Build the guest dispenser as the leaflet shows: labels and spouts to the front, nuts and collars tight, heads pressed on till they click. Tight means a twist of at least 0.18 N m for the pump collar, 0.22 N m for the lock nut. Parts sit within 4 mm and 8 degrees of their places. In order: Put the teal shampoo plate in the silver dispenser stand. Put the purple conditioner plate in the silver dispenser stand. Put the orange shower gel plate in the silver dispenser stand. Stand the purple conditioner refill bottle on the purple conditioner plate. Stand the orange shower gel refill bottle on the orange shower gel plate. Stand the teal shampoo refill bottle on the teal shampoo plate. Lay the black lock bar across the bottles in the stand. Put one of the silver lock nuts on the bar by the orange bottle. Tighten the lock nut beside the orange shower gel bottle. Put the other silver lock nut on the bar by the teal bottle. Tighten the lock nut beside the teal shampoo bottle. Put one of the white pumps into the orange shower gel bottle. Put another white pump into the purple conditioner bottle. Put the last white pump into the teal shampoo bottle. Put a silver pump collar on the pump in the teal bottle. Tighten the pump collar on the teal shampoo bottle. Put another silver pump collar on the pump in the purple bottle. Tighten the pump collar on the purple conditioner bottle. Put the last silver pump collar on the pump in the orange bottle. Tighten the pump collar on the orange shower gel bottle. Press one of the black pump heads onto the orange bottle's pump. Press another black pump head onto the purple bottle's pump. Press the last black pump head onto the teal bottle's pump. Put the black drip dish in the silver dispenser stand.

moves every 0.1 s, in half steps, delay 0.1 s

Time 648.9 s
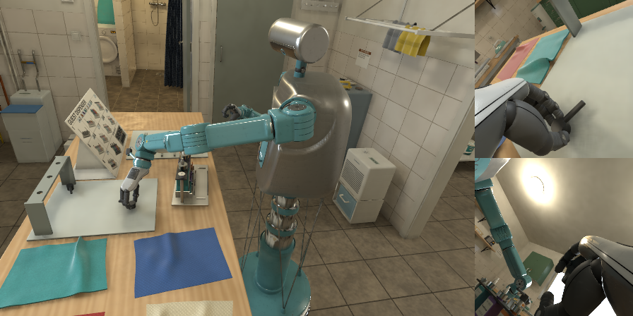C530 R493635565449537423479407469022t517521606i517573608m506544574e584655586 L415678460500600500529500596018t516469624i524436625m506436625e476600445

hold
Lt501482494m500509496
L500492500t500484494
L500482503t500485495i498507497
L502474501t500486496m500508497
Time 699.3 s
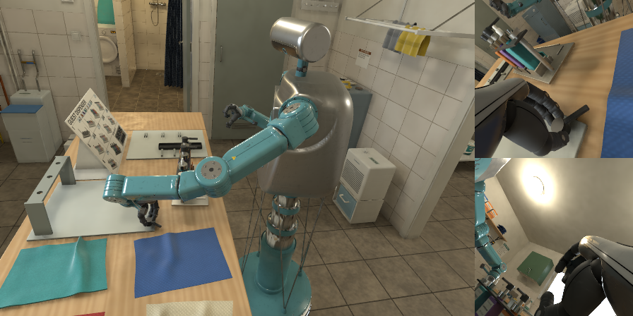C530 R495635566448537423479407469022t517521606i517572608m506544574e585654586 L436678438500600500465500406017t515469624i524437625m507436625e491615415

hold
hold
L500492500
L500482500
L500474500
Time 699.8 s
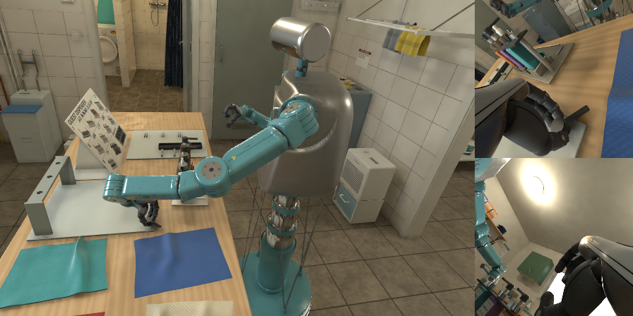C530 R495635566448537423479407469022t517521606i517573608m506544574e585654586 L436678438500600500465500406016t515469624i524437625m506438624e491615415

L500470497
L500472497
L500478500
L500488500
hold
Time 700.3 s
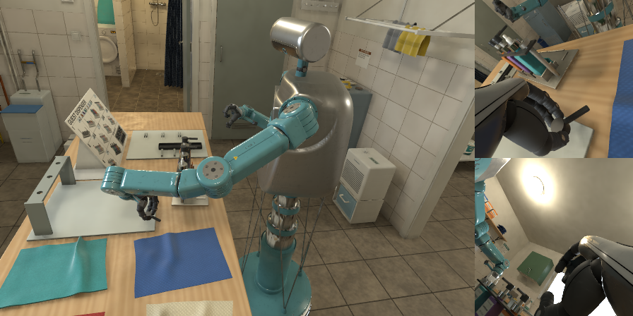C530 R495635566448537423479407469022t517521606i517572608m506544574e585654586 L436671438500600500465500406016t515469624i524437625m506438624e492613412

hold
hold
L502490504501498498500e501492490
L507476511501496498500
L511456517500492500500
L516440524500490500500
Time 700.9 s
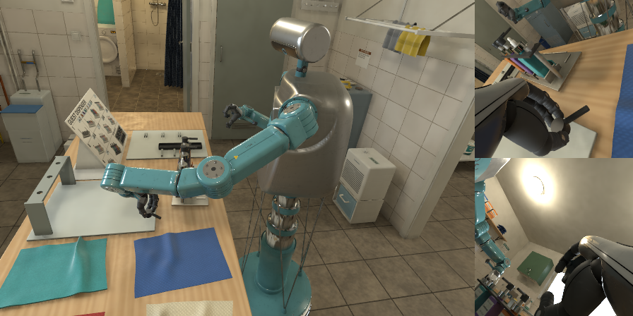C530 R495635566448537423479407469022t517521606i517573608m506544574e585655586 L436668439500600500466500406016t515469624i524437625m506438624e493612410

L516426531500486500500
L515416536500484500500
L516412540501484498500
L520412545501484498500
L527424559501478498500
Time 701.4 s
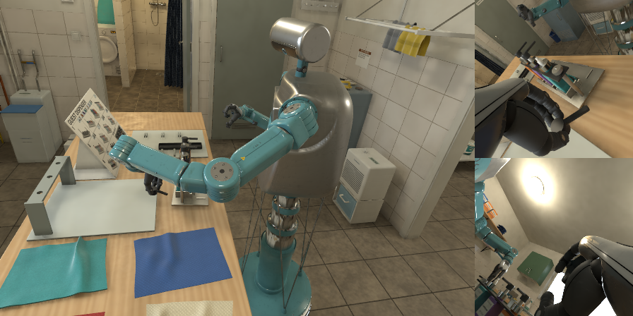C530 R495635566448537423479407469022t517521606i517572608m506544574e585655586 L440649447500600500478500402016t515469624i524437625m506438624e497608402

L533440572501472498500
L538458579501468498500
L540468583501466498500e504494493
L538474582503468500500e498494499
L538476573503472500500
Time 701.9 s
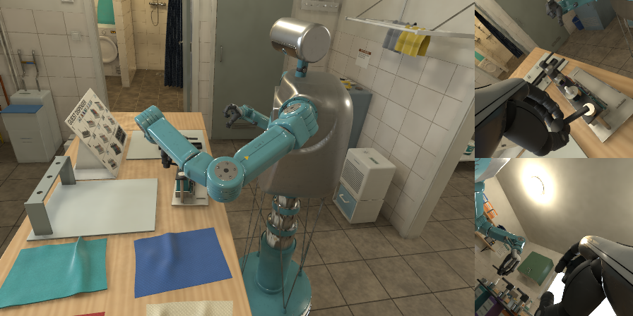C530 R495635566448537423479407469022t517521606i517573608m506544574e585655586 L449634466500600500504500400016t515469624i524437625m505438624e499605399

L529486558501478498500
L521500541501486498500
L512508529
L510512522500496500500
L509518518500498500500
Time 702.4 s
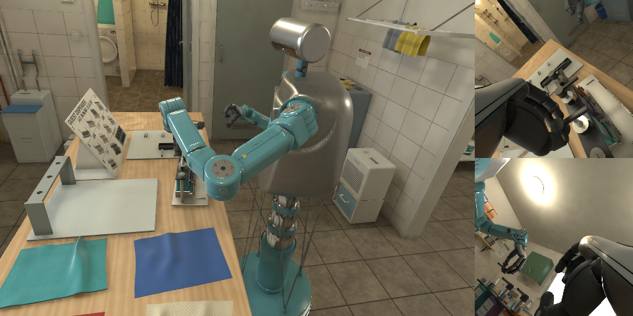C530 R495635566448537423479407469022t517521606i517573608m506544574e585655586 L456631480501600500520500402016t515469624i524437625m505438624e497605401

L508522515
L507522514
L507516514
L504510508
hold
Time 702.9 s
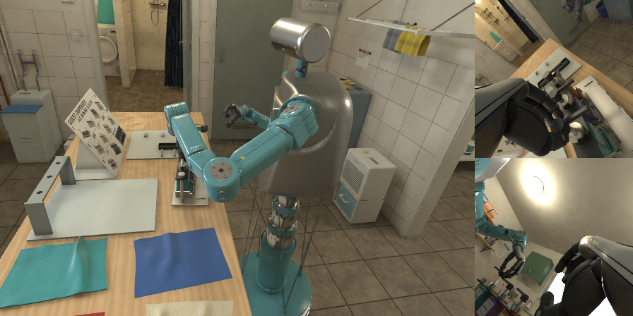C530 R495635566448537423479407469022t517521606i517573608m506544574e585655586 L458636484501600500521500402016t515469624i524437625m505438624e497608402

hold
hold
L501502498
L501504498
L501504498
L500504500
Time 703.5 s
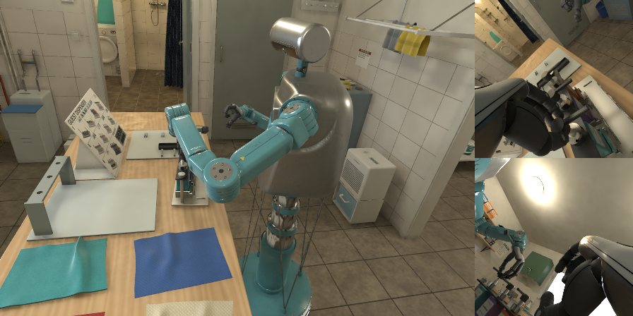C530 R495635566448537423479407469022t517521606i517572608m506544574e585655586 L458637485501600500521500402016t515469624i524437625m505438624e497609402

L500504500
Lt503483495i498511497
L498502499
hold
L500500500500498500500m501507498
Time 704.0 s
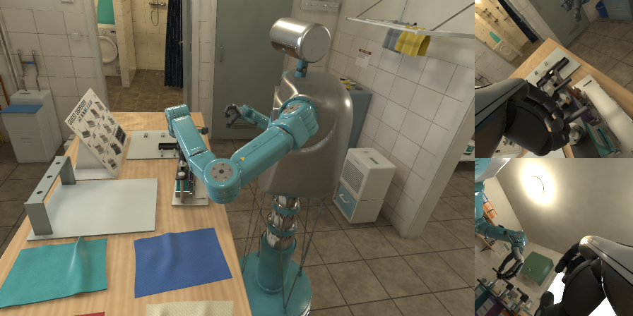C530 R495635566448537423479407469022t517521606i517573608m506544574e585655586 L458638484501600500521500402016t515469624i524437625m505438624e497609402

L500500500
Lt502485495i498509497m500506498
Lt502484495m500507497
Lt503475490i498514495m499512495
Lt504470488i498517494m499514494
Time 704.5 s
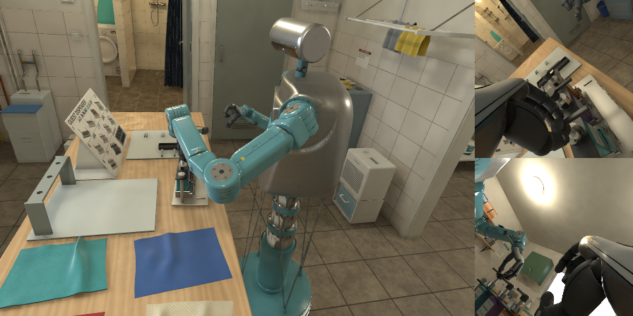C530 R495635566448537423479407469022t517521606i517573608m506544574e585655586 L458638484501600500522500402017t515469624i523437625m506438625e497609402

Lt504469487i497518493m499515493
hold
hold
L500504500
L500506500
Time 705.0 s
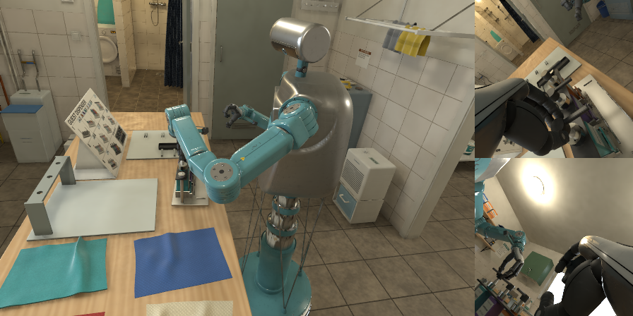C530 R495635566448537423479407469022t517521606i517573608m506544574e585655586 L458638484501600500522500402015t515469624i523437625m506439625e497609402

L500508500
L498510499
L498510499
L501512498
L501514498
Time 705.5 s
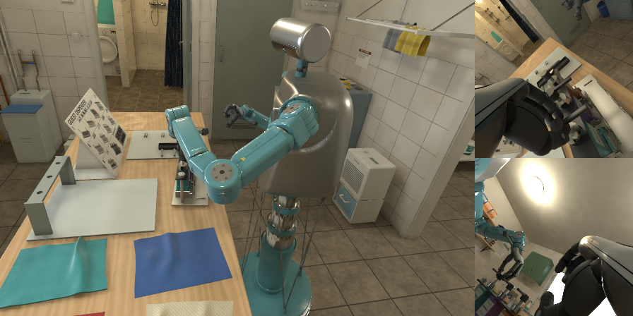C530 R495635566448537423479407469022t517521606i517573608m506544574e585655586 L458639485500600501522501402015t516469624i523437625m506439624e497609402

L500516497
L500518497
L501520498
L501518498
L500516497
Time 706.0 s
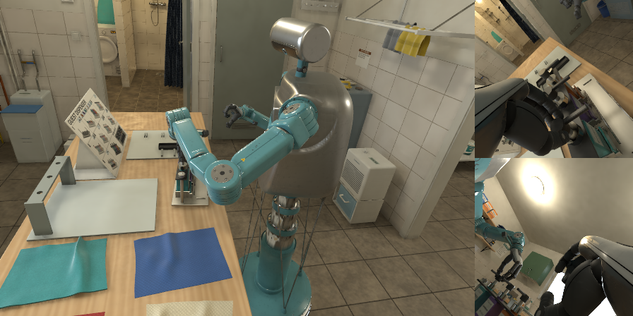C530 R495635566448537423479407469022t517521606i517573608m506544574e585655586 L458640485500600501522501402015t516469624i523438625m506439624e498610402

L500516497
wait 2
L501514498t503470487m500513494
L501512498
L500508497
L500506497
L501504498
L501500498
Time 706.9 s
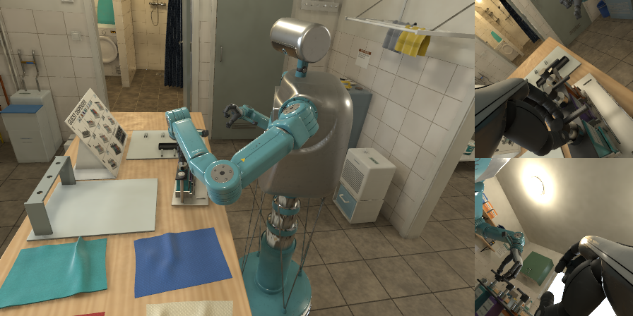C530 R495635566448537423479407469022t517521606i517573608m506544574e585655586 L458640485500600501522501402015t516469624i523438625m506439624e498610402

L501498498
L500496500
L497494500
L497492500
hold
